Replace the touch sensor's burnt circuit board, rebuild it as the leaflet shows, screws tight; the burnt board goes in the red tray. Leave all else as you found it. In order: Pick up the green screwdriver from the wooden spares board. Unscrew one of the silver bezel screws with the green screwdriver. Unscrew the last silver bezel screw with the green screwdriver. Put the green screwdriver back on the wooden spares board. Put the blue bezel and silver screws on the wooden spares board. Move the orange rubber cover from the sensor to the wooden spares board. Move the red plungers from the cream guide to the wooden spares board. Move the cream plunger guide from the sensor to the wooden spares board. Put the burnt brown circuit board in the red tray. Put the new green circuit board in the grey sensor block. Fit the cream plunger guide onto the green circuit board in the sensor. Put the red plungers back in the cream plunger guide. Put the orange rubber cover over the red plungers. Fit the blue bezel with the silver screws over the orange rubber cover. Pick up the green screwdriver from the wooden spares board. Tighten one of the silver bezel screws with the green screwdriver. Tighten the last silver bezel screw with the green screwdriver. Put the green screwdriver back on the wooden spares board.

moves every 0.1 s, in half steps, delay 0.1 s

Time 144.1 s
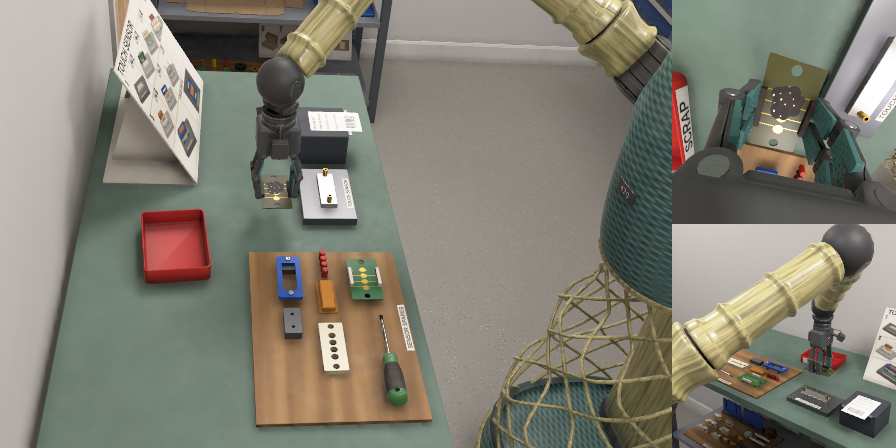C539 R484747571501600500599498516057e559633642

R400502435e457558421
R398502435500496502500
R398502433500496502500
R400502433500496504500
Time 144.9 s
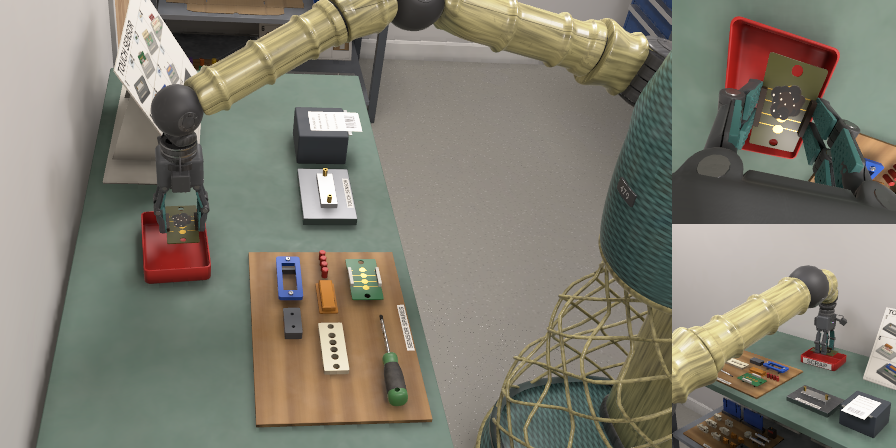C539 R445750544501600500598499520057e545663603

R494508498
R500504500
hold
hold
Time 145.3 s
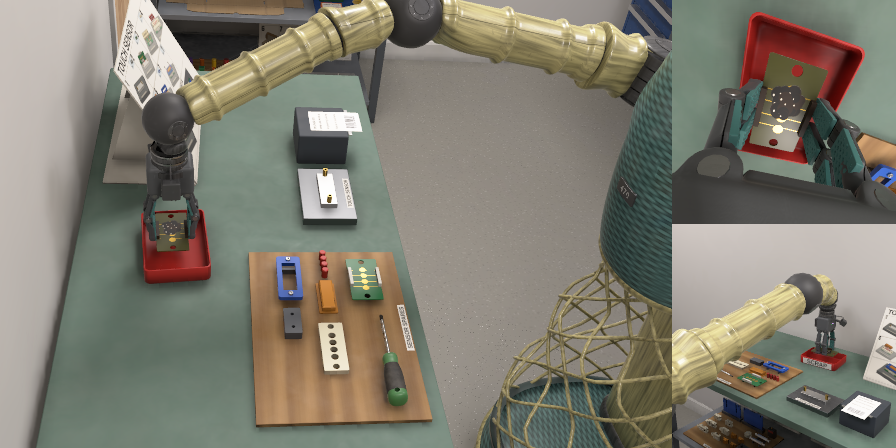C539 R444751544500600500598500520057e545664602

hold
R502508500
R504518500
R506530498500498500500
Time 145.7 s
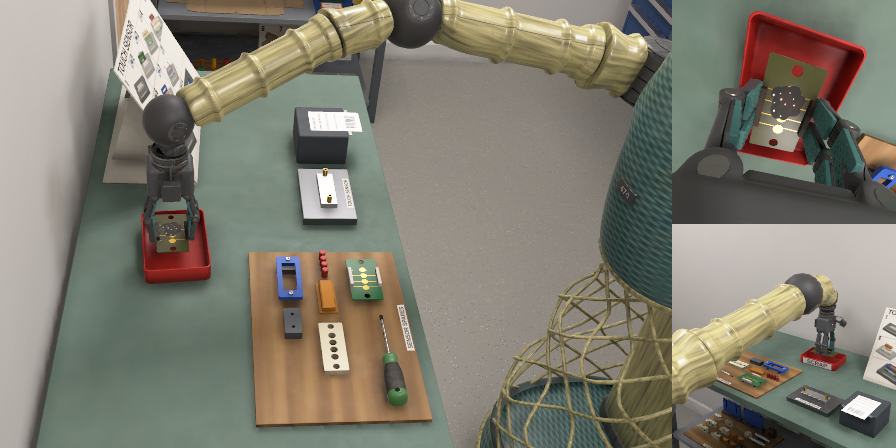C539 R444754544500600500598500520057e545665602

R506536498e496518506
R506536498e496520506
R504530500
R502520500
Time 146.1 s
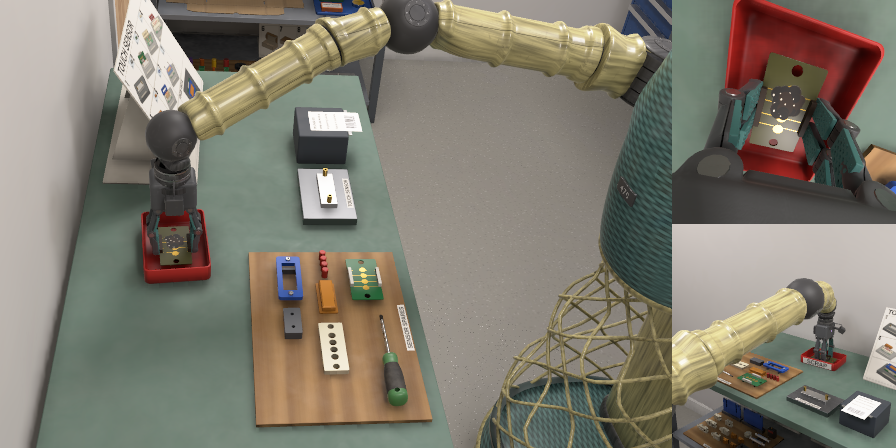C539 R445761543500600500598500521057e544669603

R500510500
R500504500
R500502500500500500515
hold
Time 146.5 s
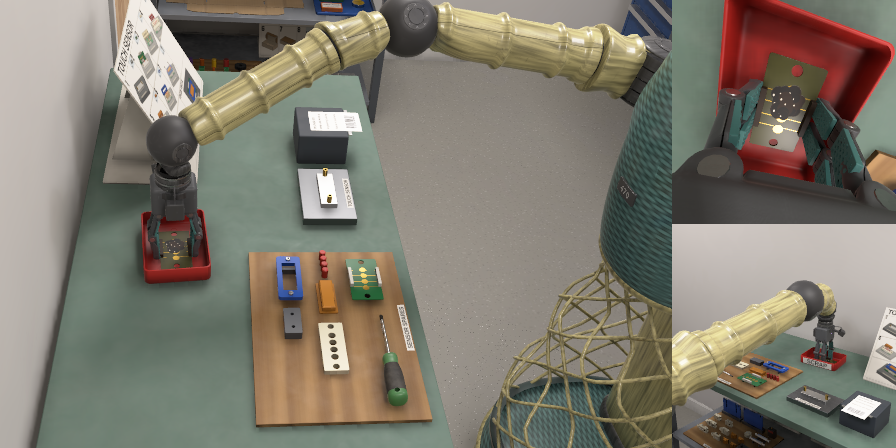C539 R445762543500600500598500521058e544670603

hold
hold
R502496500
R502484498
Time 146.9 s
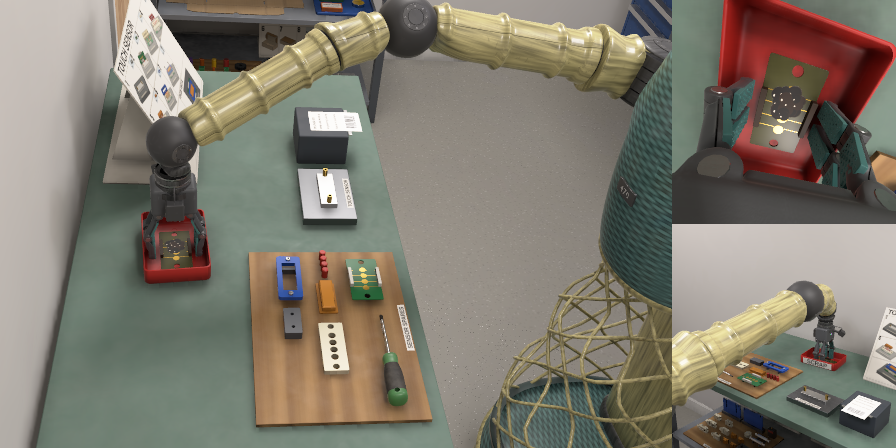C539 R445763543500600500598500521072e544670603

R502466498
R516444497
R536436494
R567452487500502500500e517422541
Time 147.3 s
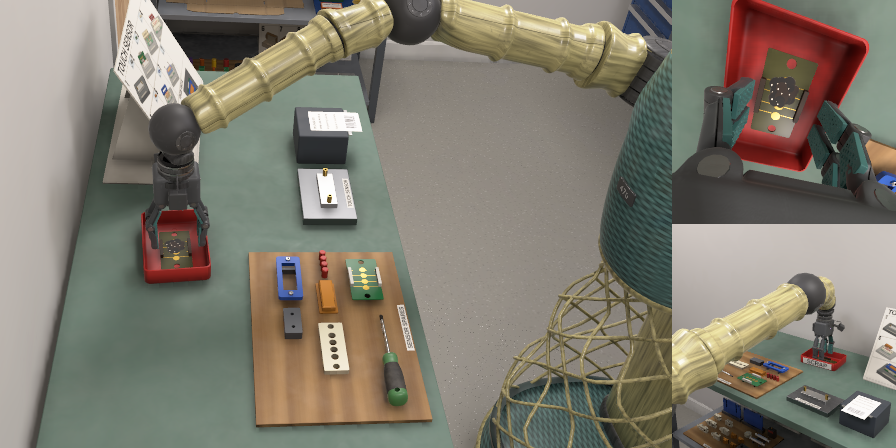C539 R448754543500600500598500521072e545664604

R593476482e519422547
R606492479500504498500e523426544
R614494478500504498500e526428534
R620498476500504498500e528432528
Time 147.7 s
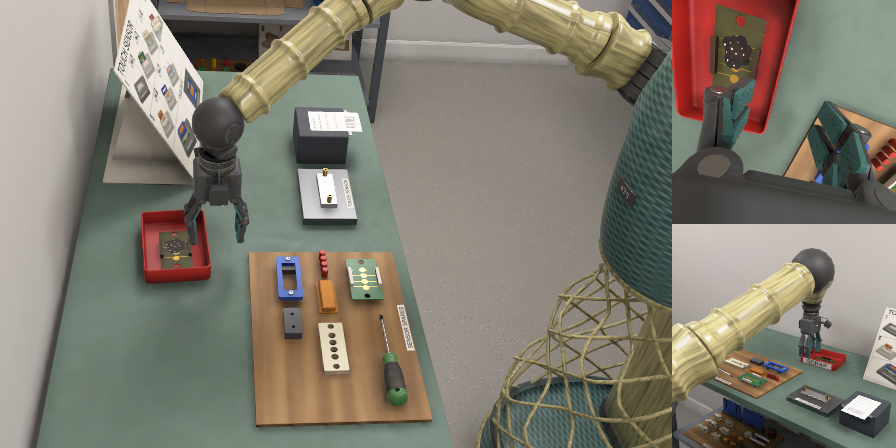C539 R471749539499600500598501518072e551642616

R620498478500504498500
R618498478500504498500
R618498478
R618498478500504498500e528450504
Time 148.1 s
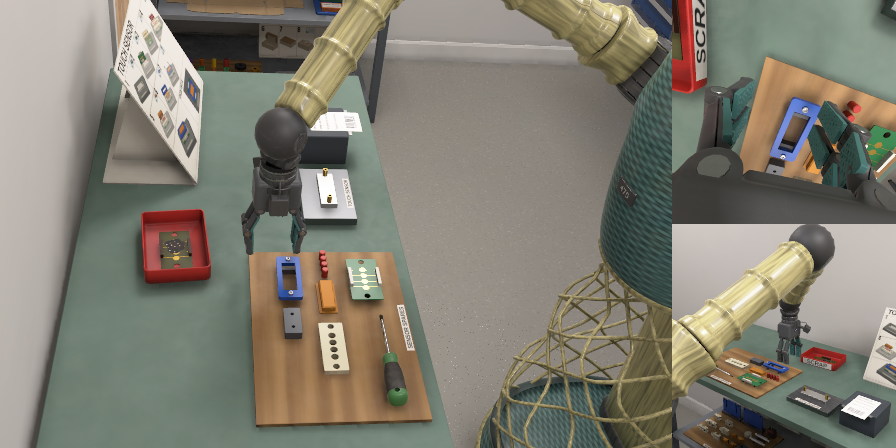C539 R494749535499600500599501516072e556631618

R620498478
R618498478500504496500
R612498478
R598504479500502498500e521466483
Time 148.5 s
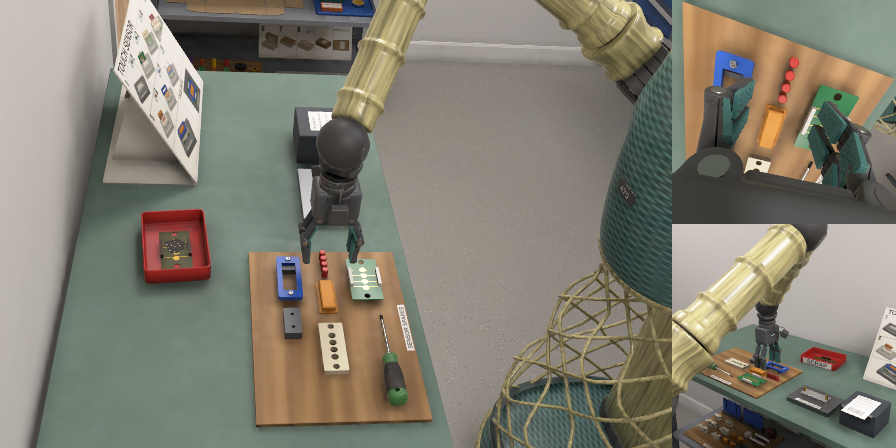C539 R520748532499600500599500513072e563619617

R577512483
R545516491500502498500
R520516495
R506510498
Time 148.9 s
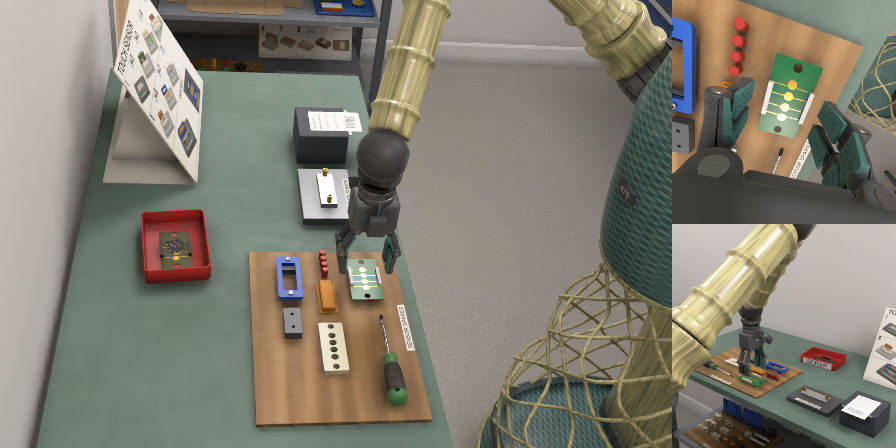C539 R534751529500600501599500512072e567613612

R502504500
hold
hold
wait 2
R500508500
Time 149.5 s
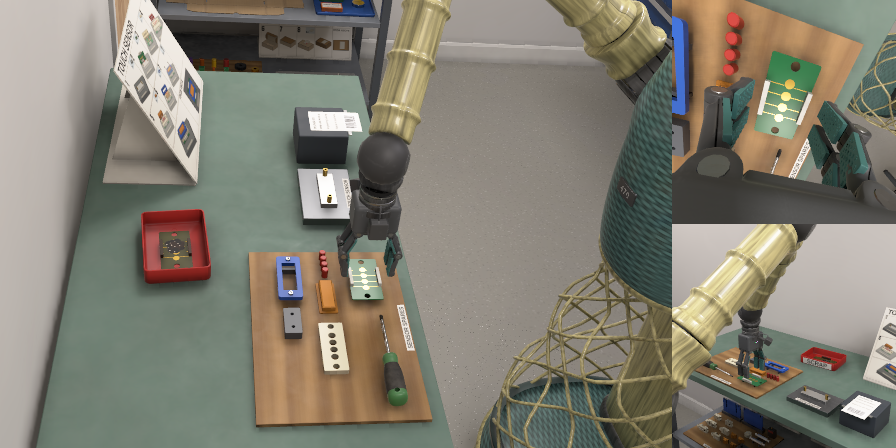C539 R534752529500600500599500512072e567613612

R500516500
R500524498
R500524500
R502520500
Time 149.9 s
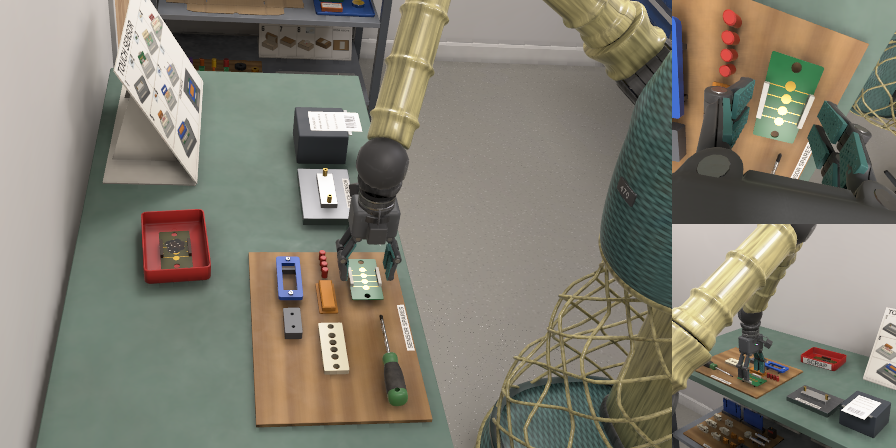C539 R534756529500600501599500512072e565615610

R502514500
hold
R500502498500500500476
hold
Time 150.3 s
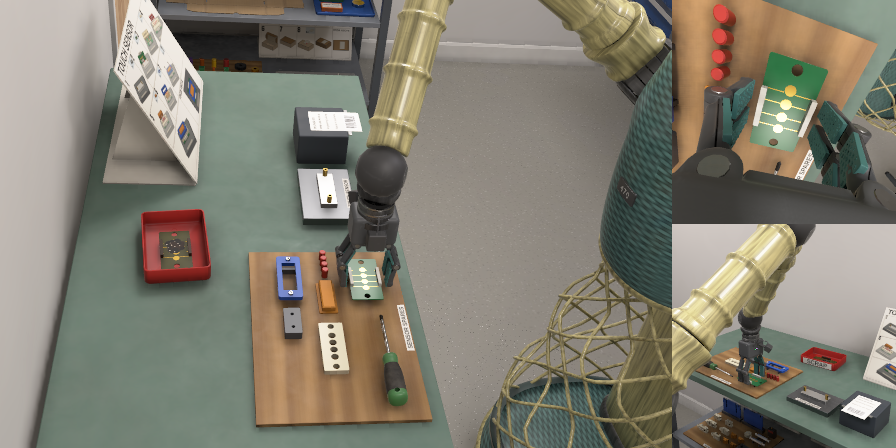C539 R534758529500600500599500512072e565616609

hold
hold
R500498500
R500488500
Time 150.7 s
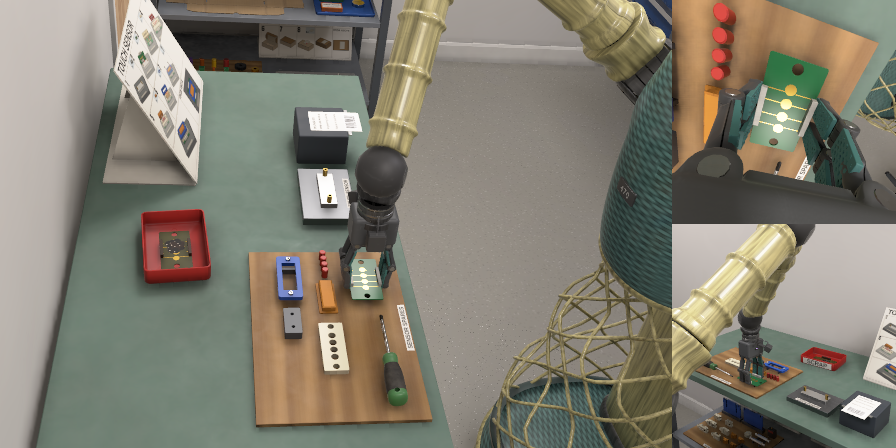C539 R534758529500600501599500512057e565616609

R500476504
R497464518e510484535
R491456537e514482555
R481464571e515484575
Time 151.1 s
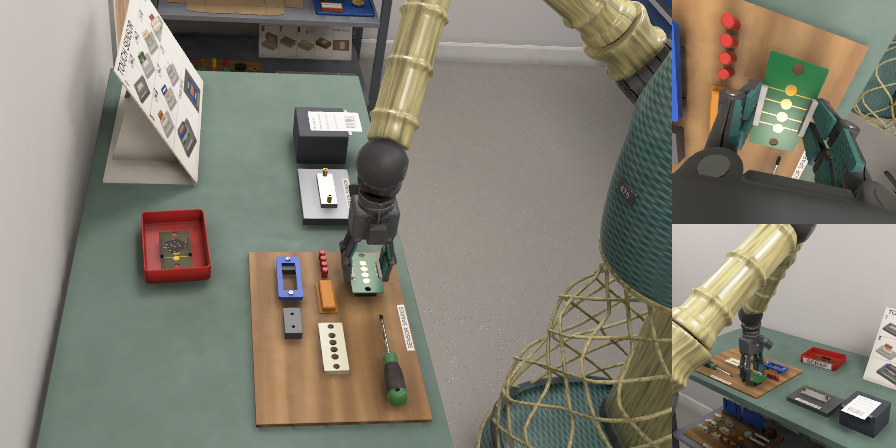C539 R534753532500600500599500512057e567613616

R473478598e514492591
R470488612e515498599
R470494616500500500500e517502597
R470494612e520504594
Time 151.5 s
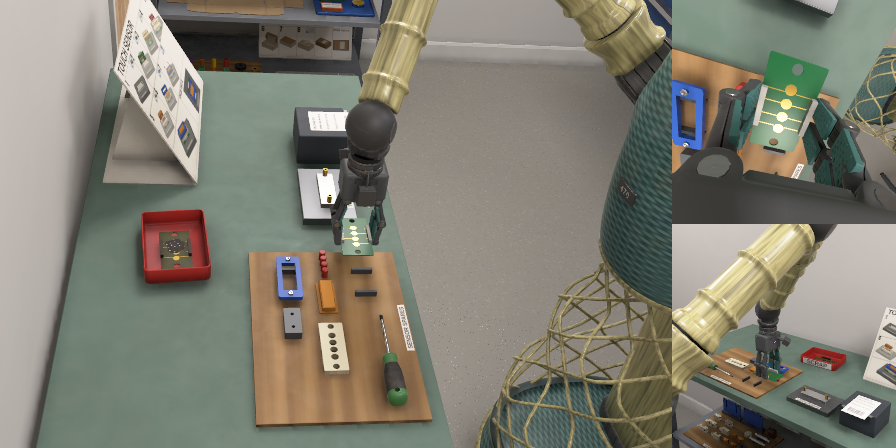C539 R528748550500600500599500512057e569612632

R468492610e522506588
R468494614e524510588
R470496614e526512586
R473502600e521514572
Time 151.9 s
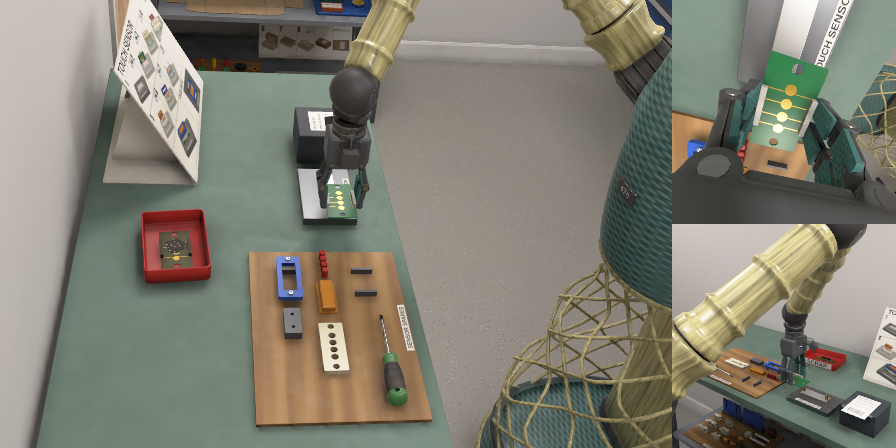C539 R520747578500600499599500512057e575615658

R479508579e515514551
R487512545e506512524
R495512518
R500508502
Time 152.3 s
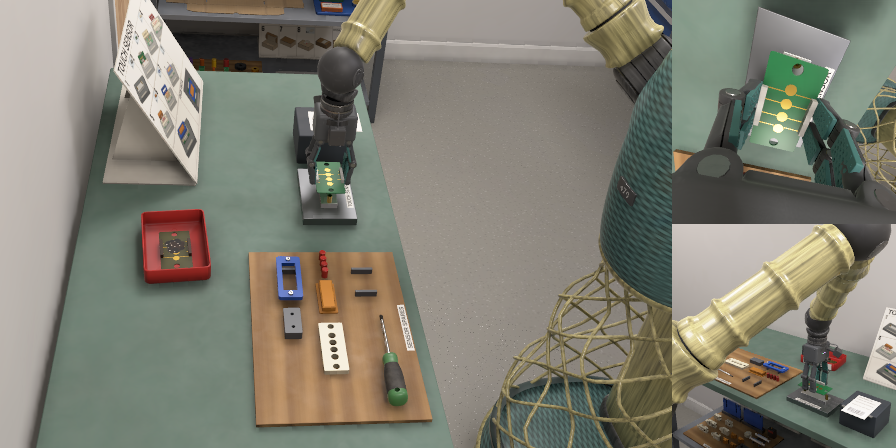C539 R516749593500600500599500512057e577617666

R500504498
hold
hold
hold
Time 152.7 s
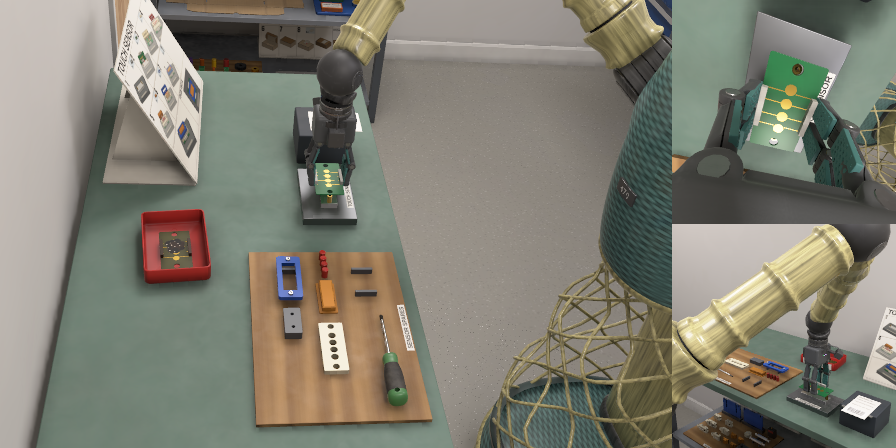C539 R516750593500600500599500512057e577618666

hold
hold
R502498496
hold
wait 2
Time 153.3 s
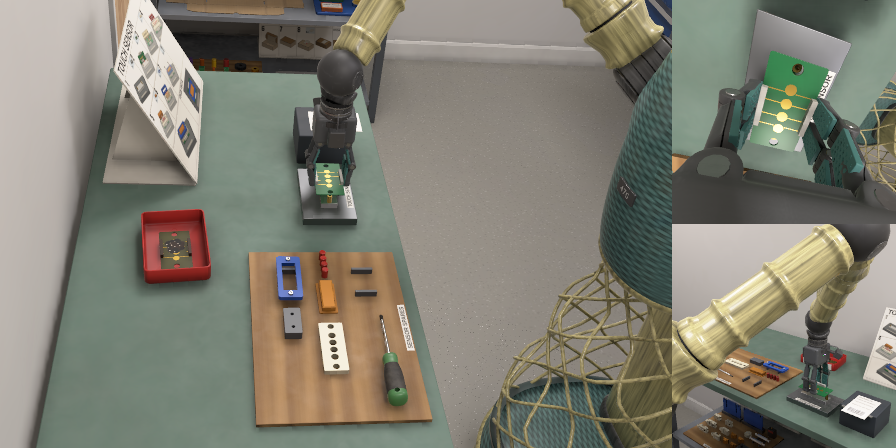C539 R516749593500600500599500512057e577617665

R500500500
R500502500
R500508500
R502510500
R502512498
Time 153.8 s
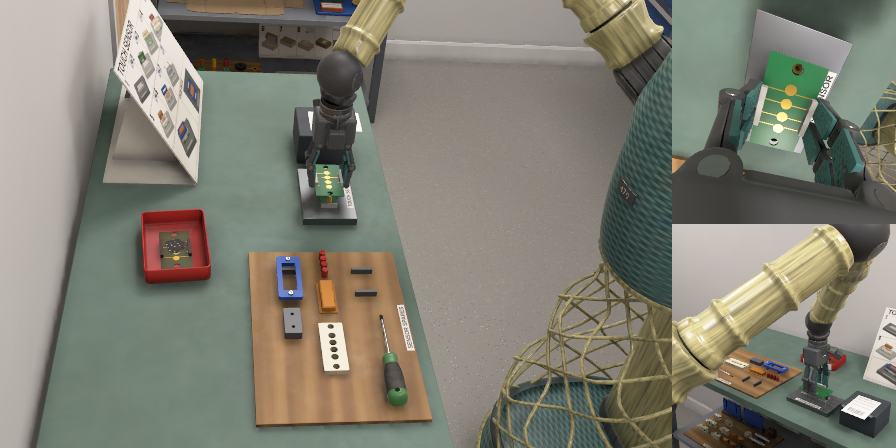C539 R516751593500600500599500512057e576618665

R500510498
hold
hold
hold
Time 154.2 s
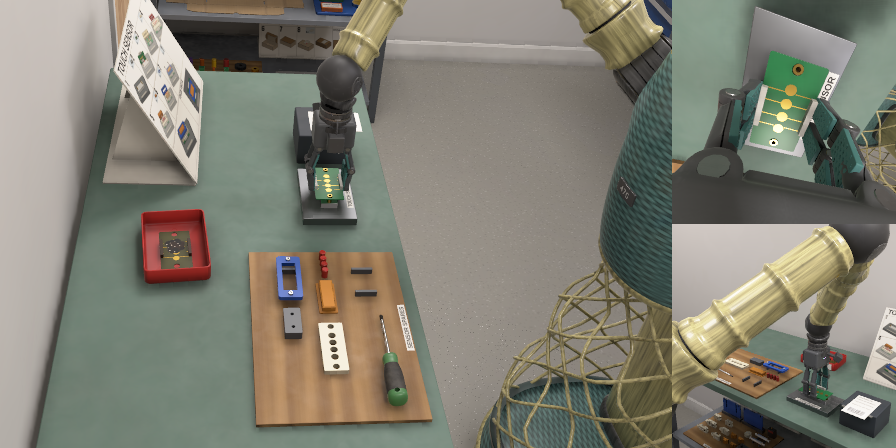C539 R516752593500600500599500512057e576618664

R500506500
R500512500
R500514500
R502510500
R502506498
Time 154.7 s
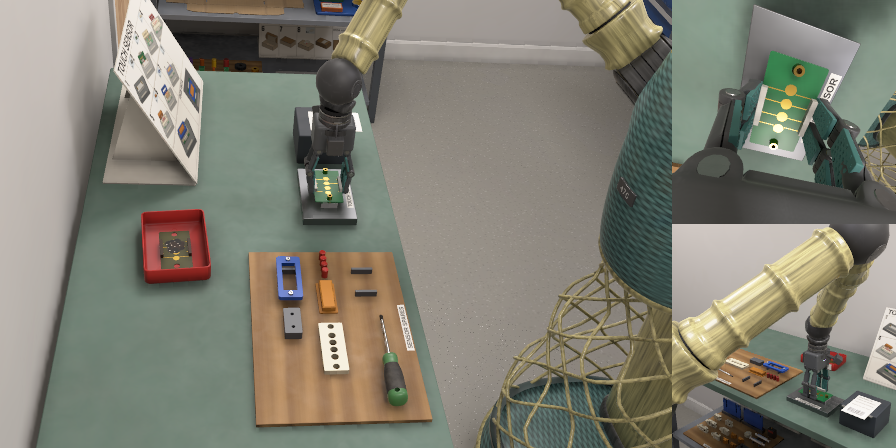C539 R516755593500600500599500512057e575619664

R500502498500500500515
hold
hold
hold
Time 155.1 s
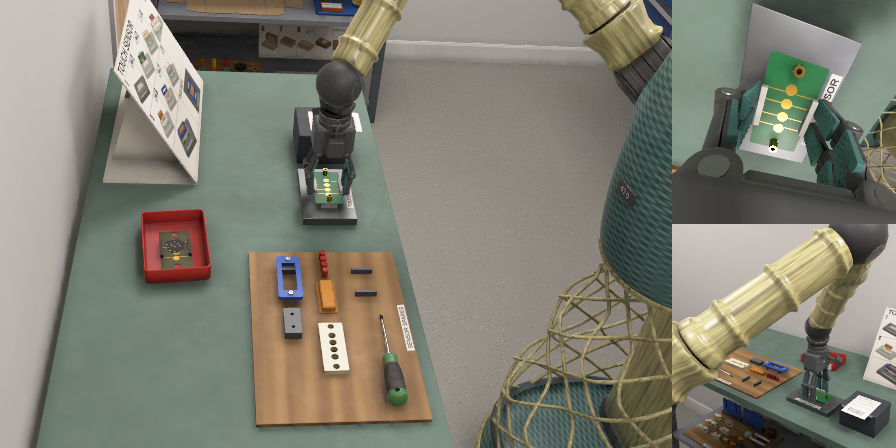C539 R516755593500600500599500512072e574620663

R502496498
R502482496
R501468492500496500540
R502460468500486500500e504490496
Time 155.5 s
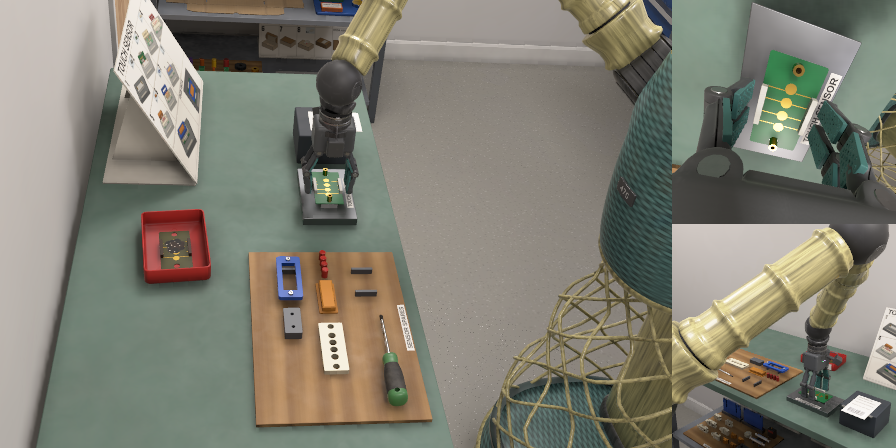C539 R516753592500600500599500512072e576618664

R502460442500476500500e493494481
R502476412500464500500e477500456
R503494392500454500500e464512437
R502502382500450500500e459518427
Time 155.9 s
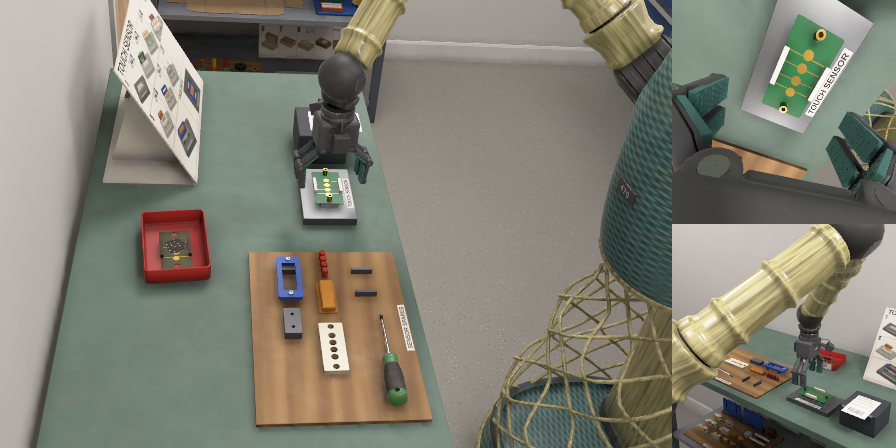C539 R517747577500600500594500534112e571618655

R502502378500450500500e459522425
R504502378500448500500e459524423
R504504380498448500500e463526423
R504504380498450500500e465528423
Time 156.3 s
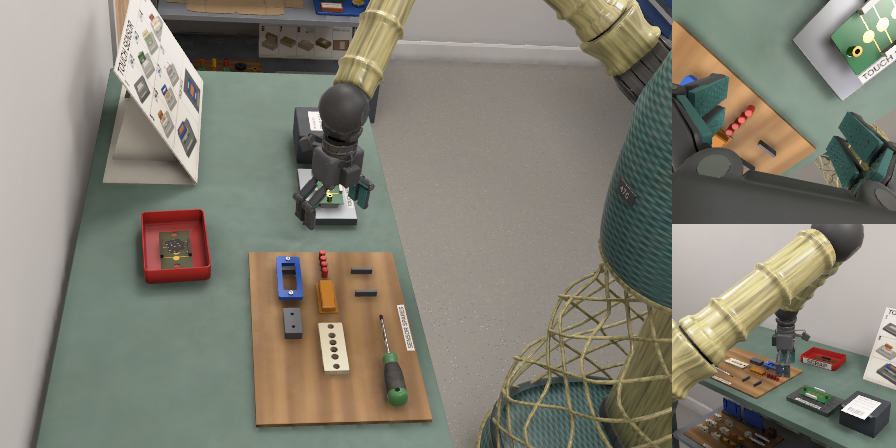C539 R518747551500600501574499568112e563623637

R504504382498452500500e469530424
R504502382498450502500e471532422
R504504380498448502500e474534418
R504504380500448500500e476538414
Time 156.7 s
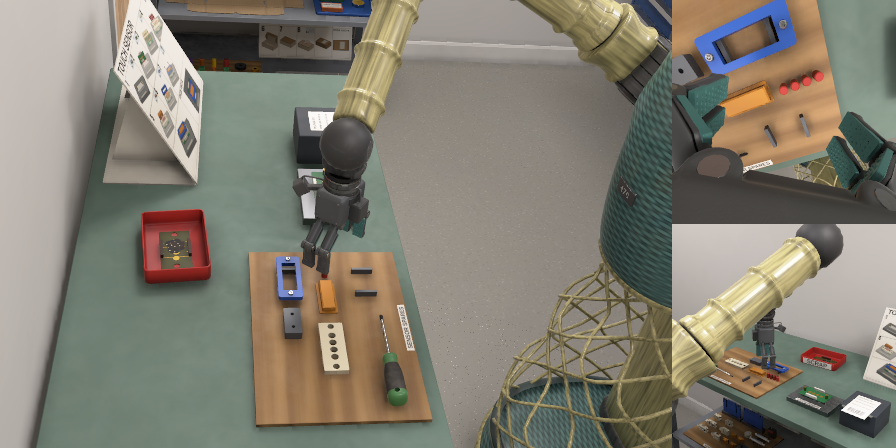C539 R519748525500600501542499591112e556630619

R504504378500450500500e480542412
R504506380498450502500
R504510390498452502500
R502526412498462502500
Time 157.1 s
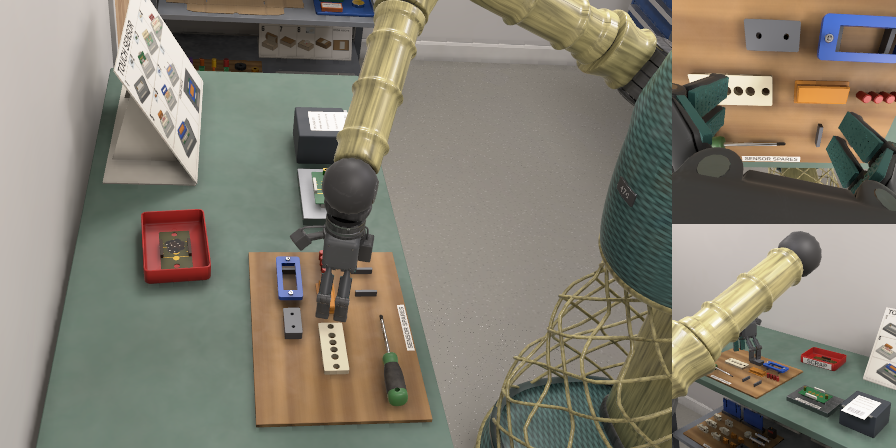C539 R521749498500600501504499600112e553639599

R502540442498476500500
R500538472498488500500e492534475
R498528494e492522493
R500514502e496510500
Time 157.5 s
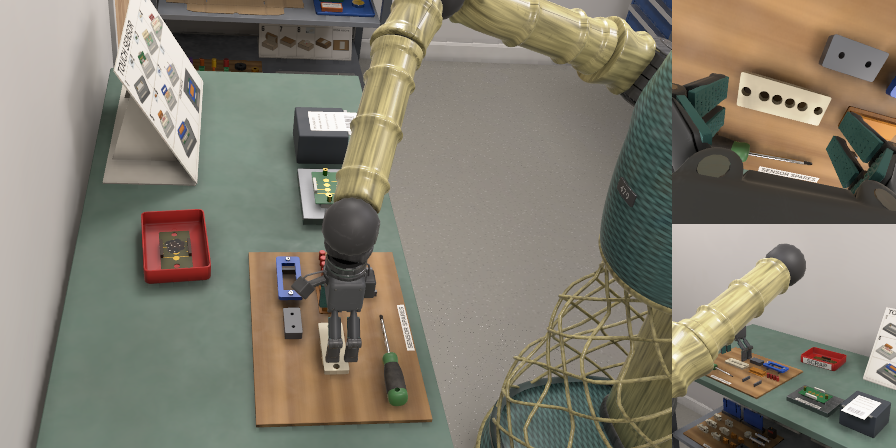C539 R521757487501600500488500599112e551647591

R500506502e500500502
hold
hold
hold
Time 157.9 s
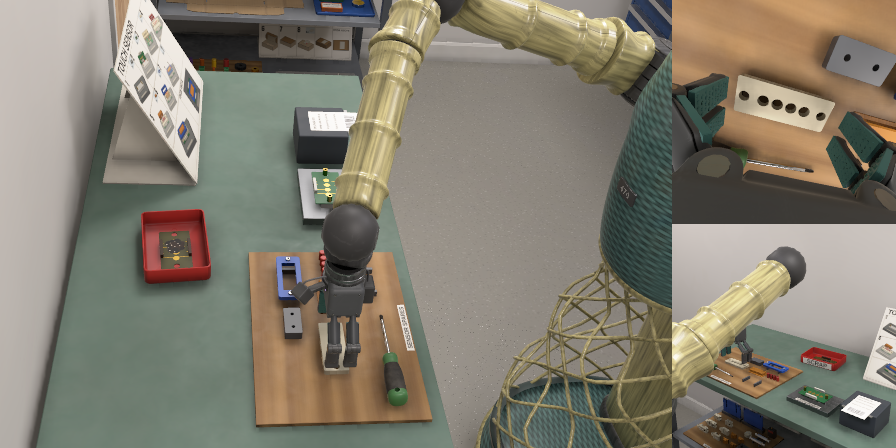C539 R521758487500600500488500599112e551647591

hold
hold
R500500500
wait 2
R498508500
R498516498
R498522498
R498524498
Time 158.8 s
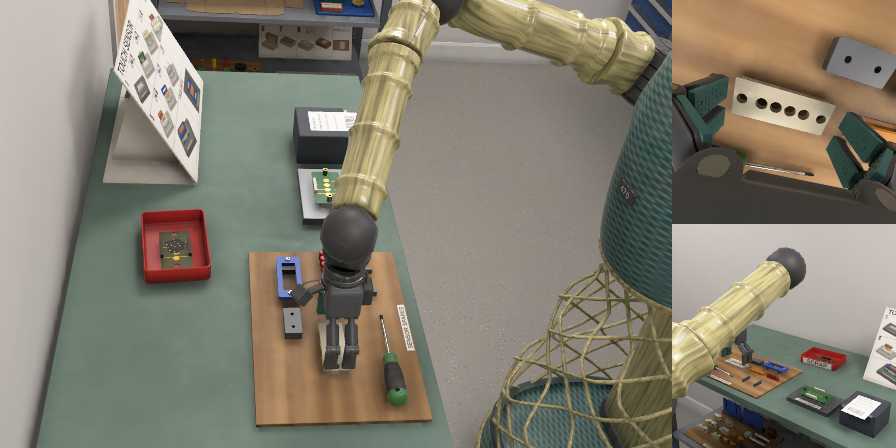C539 R521761487501600500488500599112e551649590

R500520498
R502514500
R500508500
R500502500500500502488
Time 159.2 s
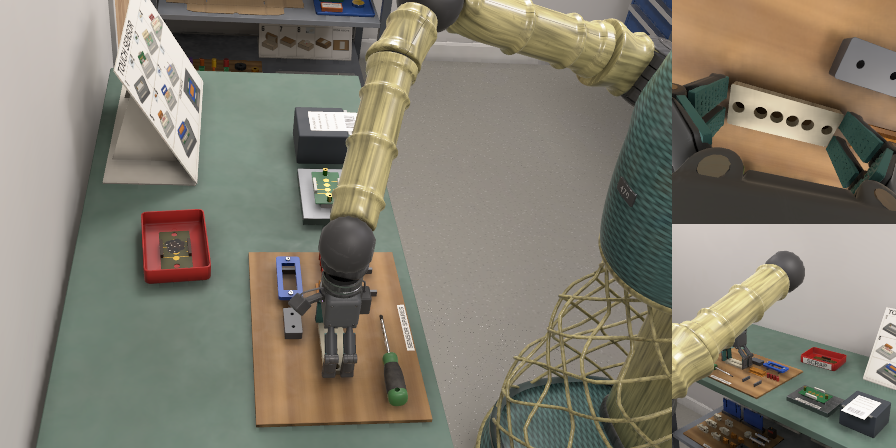C539 R521764487501600500489500599112e551650590

hold
hold
hold
hold
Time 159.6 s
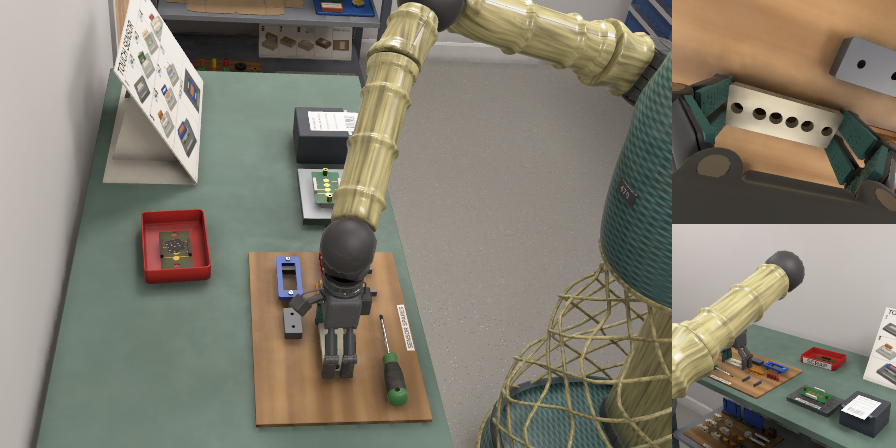C539 R521764487500600500488500599107e551650589

R500490500e498502506
R500476502500500500490
R501454516
R502440534
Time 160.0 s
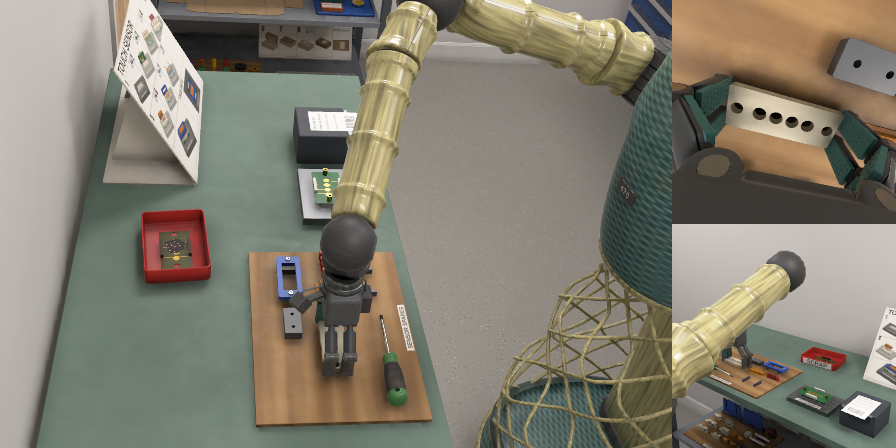C539 R520762487500600500488500599107e551649591

R500450564
R498474594e502474588
R496488614e501482604
R496494622e507482607
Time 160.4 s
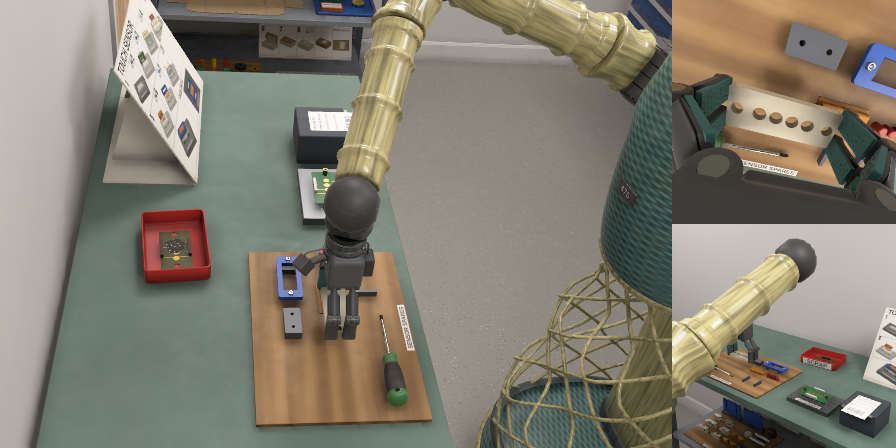C539 R520752504499600499488500599107e552640611

R498494622e511482605
R498496622502500498500e515486603
R496496622e521486604
R496498622e523492604
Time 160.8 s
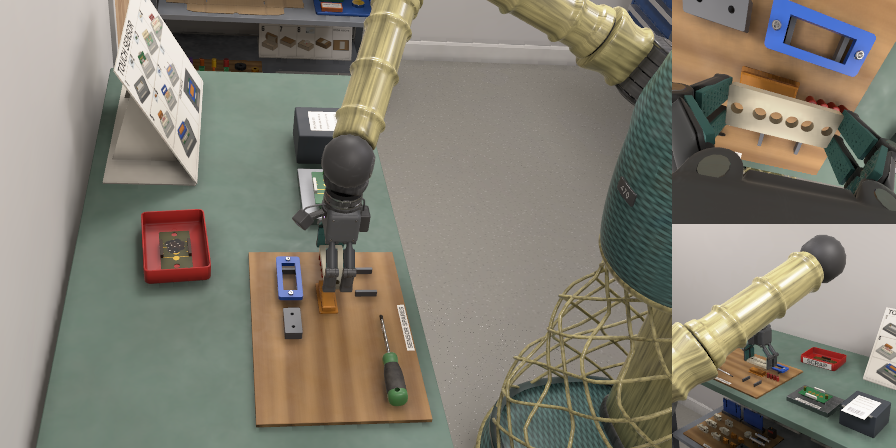C539 R519751530499600499488500599107e555636634

R496494620e527494602
R498496618e531496600
R498496618e535500599
R498496622e539504599
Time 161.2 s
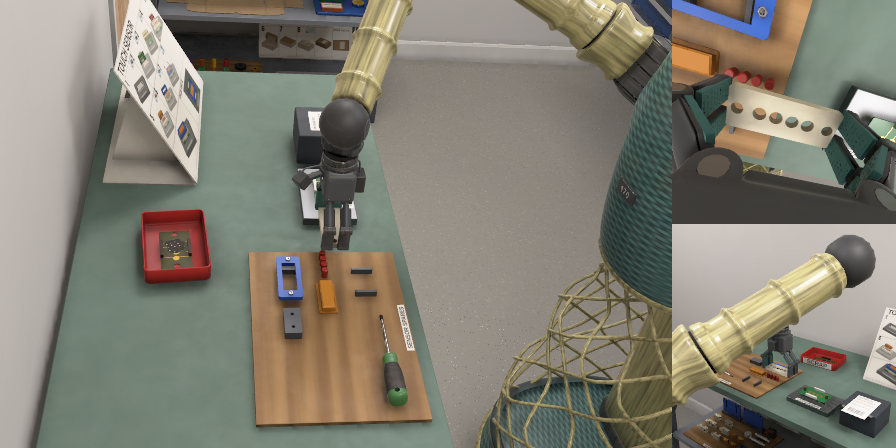C539 R517750557499600500488500599107e562635657

R498496622e543506599
R496496620e548508595
R497504604e541512579
R498510584e534514562
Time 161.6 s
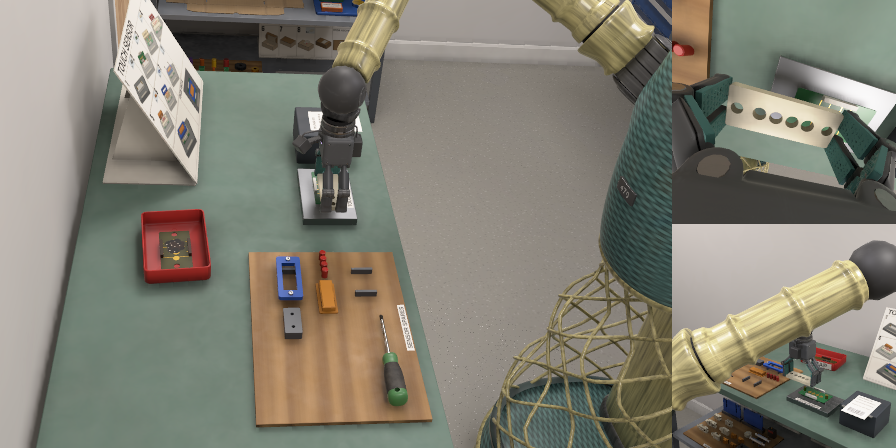C539 R516750580500600499488501599107e569637674

R498514552
R498514522
R500508506
R500504500
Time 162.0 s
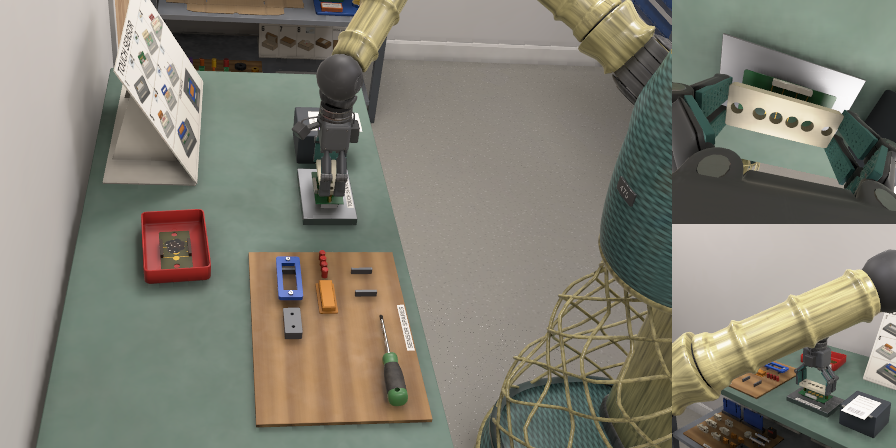C539 R516752593500600500488500599107e574639683

hold
hold
hold
hold
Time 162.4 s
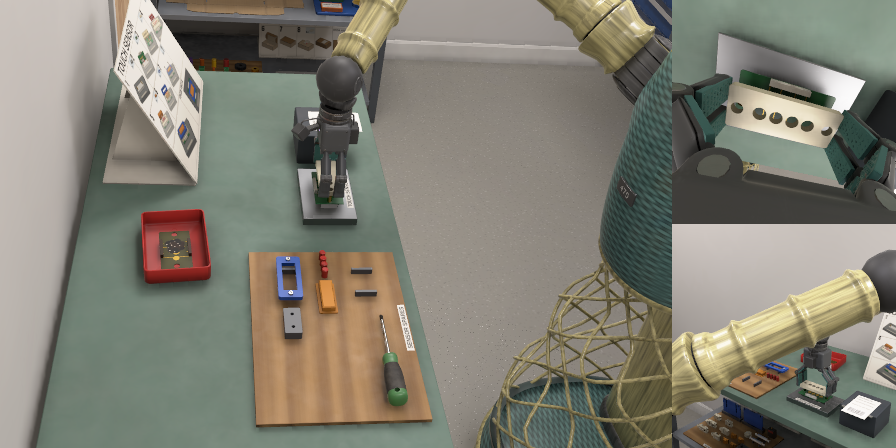C539 R516753593500600500489500599107e574639683

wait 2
R500500500
R500506500
R500510500
R500512498
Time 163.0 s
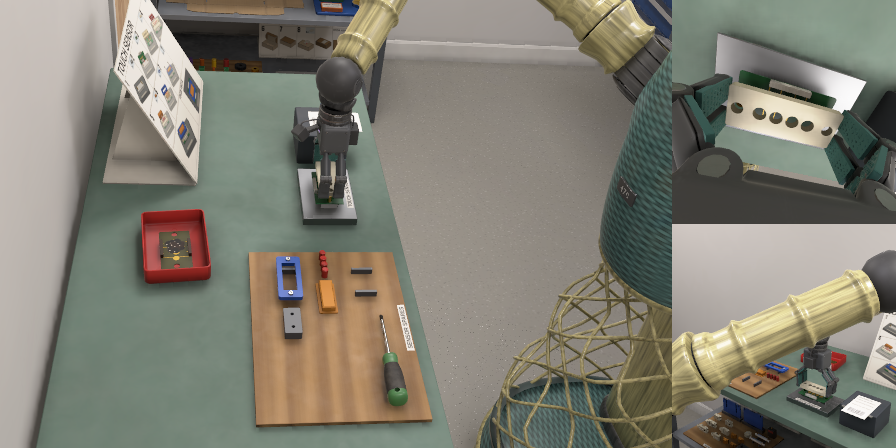C539 R516754593500600500489500599107e573640683

R500510498
hold
hold
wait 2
R500504500
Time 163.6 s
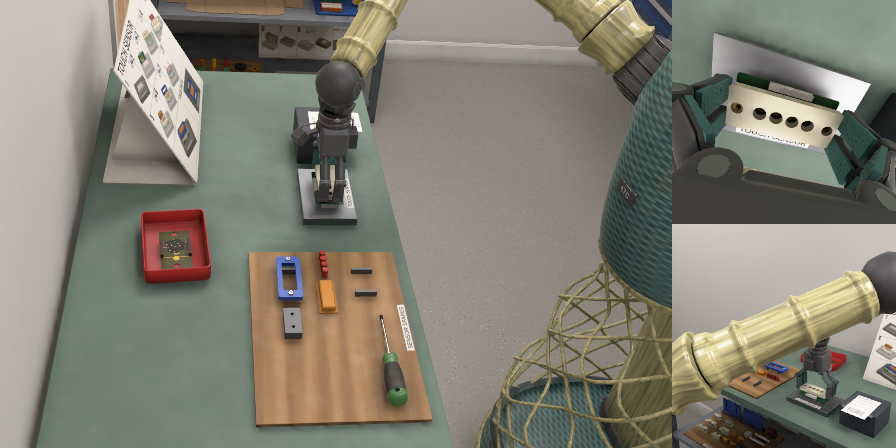C539 R515755593500600500489500599107e573640682

R500508500
R500510498
R500508498
R500504498
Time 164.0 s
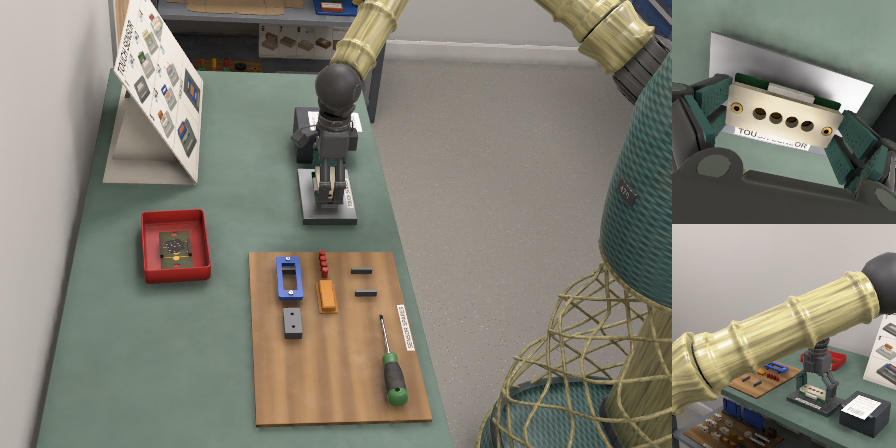C539 R516757593500600500489500599107e572641682

R500502498500500500510
hold
hold
R502498500
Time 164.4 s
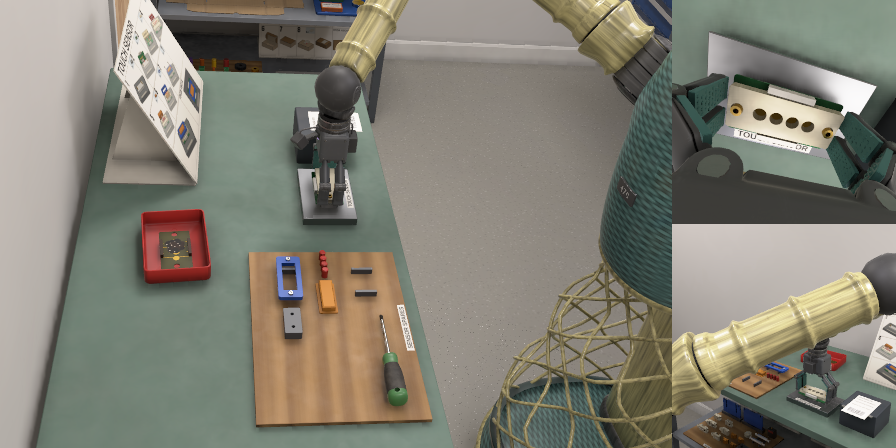C539 R515758593500600500489500599112e572641682

R502496500
R500482500
R500466494500504500500
R500452476500518500500e505478490
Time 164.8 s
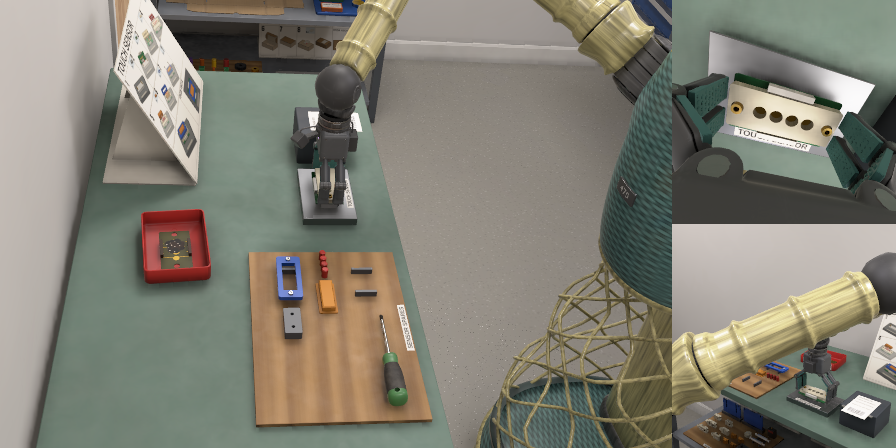C539 R515755593500600500489500599112e573639682

R499448454500536500460e494472470
R497466424500560500460e478462434
R497488400500582500460e465460403
R498500390500590498460e462464389
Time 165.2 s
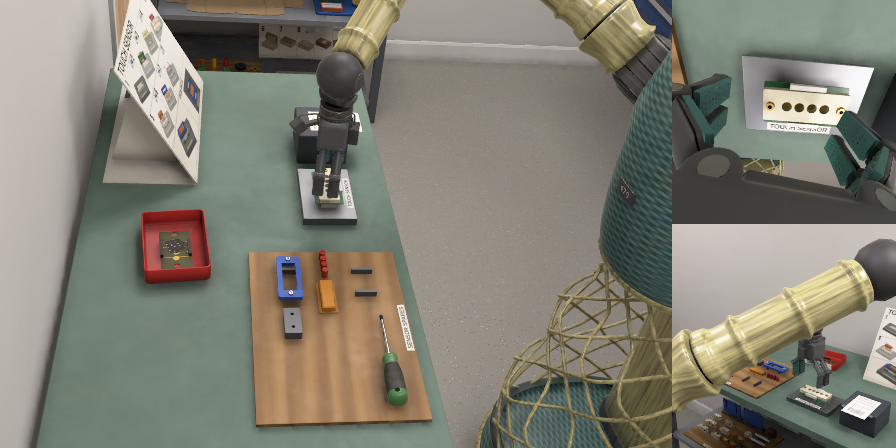C539 R515747580500600500525500597089e569632668

R496502389500590500460e466466385
R496502389500592500468e470468380
R498502388500592500500e478470376
R497508394500586502500e484476381
